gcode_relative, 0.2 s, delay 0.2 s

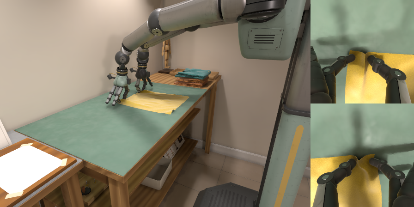R 712 -116 838, 11 0 -99, 0 -100 0, 25, tips 0 -21 144, 23 102 129, 0 22 146, -23 103 129. L 712 84 838, 11 0 -99, 0 -100 0, 24, tips 0 20 145, 23 -98 133, 0 -22 147, -23 -100 131. Base. Camera 42 884 1207, 46 -81 -36, -87 -49 -1

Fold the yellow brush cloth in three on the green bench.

T1 G91 G1 X0.1 Y0.5 Z0.4 A0.0 B0.0 C0.0 S12.4
T1 M100 (thumb) 0.0 3.3 -0.5
T1 M100 (middle) 0.0 -1.9 -0.6
T2 G91 G1 X-0.3 Y-0.6 Z-0.1 A0.0 B0.0 C0.0 S10.0
T2 M100 (thumb) 0.0 -1.4 0.0
T2 M100 (middle) 0.0 2.7 -0.1
